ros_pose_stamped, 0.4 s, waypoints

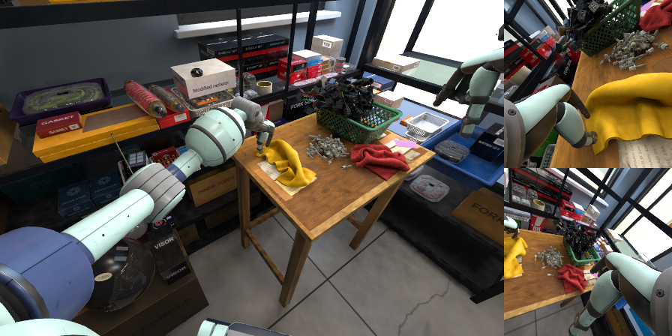R 570 -283 1002, 0 0 -100, 100 0 0, 72, tips 15 -12 123, 16 105 124, 6 43 75, -10 40 66. L 746 102 736, 3 4 -100, -93 35 -1, 17, tips 14 -24 124, 15 -68 125, 6 -44 74, -10 -40 66. Camera 124 17 1207, 72 15 -68, 21 -98 0
right_pose: {position: {x: 0.5705, y: -0.2830, z: 1.0018}, orientation: {x: 0.707, y: 0.708, z: 0.000, w: 0.001}}
right_gripper: {position: 0.0718}
right_thumb: {thumb_x: 0.0151, thumb_y: -0.0123, thumb_z: 0.1230}
right_index: {index_x: 0.0155, index_y: 0.1055, index_z: 0.1238}
right_middle: {middle_x: 0.0058, middle_y: 0.0435, middle_z: 0.0747}
right_ring: {ring_x: -0.0101, ring_y: 0.0403, ring_z: 0.0660}
left_pose: {position: {x: 0.7457, y: 0.1021, z: 0.7356}, orientation: {x: -0.568, y: 0.823, z: 0.011, w: 0.024}}
left_gripper: {position: 0.0167}
left_thumb: {thumb_x: 0.0142, thumb_y: -0.0241, thumb_z: 0.1238}
left_index: {index_x: 0.0149, index_y: -0.0682, index_z: 0.1248}
left_middle: {middle_x: 0.0063, middle_y: -0.0435, middle_z: 0.0744}
left_ring: {ring_x: -0.0098, ring_y: -0.0402, ring_z: 0.0660}

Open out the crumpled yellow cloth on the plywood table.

right_pose: {position: {x: 0.5742, y: -0.2749, z: 0.9989}, orientation: {x: 0.719, y: 0.695, z: 0.005, w: -0.001}}
right_gripper: {position: 0.0686}
right_thumb: {thumb_x: 0.0151, thumb_y: -0.0088, thumb_z: 0.1235}
right_index: {index_x: 0.0155, index_y: 0.1025, index_z: 0.1243}
right_middle: {middle_x: 0.0058, middle_y: 0.0434, middle_z: 0.0746}
right_ring: {ring_x: -0.0101, ring_y: 0.0403, ring_z: 0.0659}
left_pose: {position: {x: 0.7455, y: 0.1033, z: 0.7230}, orientation: {x: -0.568, y: 0.823, z: 0.015, w: 0.020}}
left_gripper: {position: 0.0000}
left_thumb: {thumb_x: 0.0164, thumb_y: -0.0414, thumb_z: 0.1199}
left_index: {index_x: 0.0172, index_y: -0.0532, index_z: 0.1209}
left_middle: {middle_x: 0.0064, middle_y: -0.0435, middle_z: 0.0696}
left_ring: {ring_x: -0.0098, ring_y: -0.0403, ring_z: 0.0616}
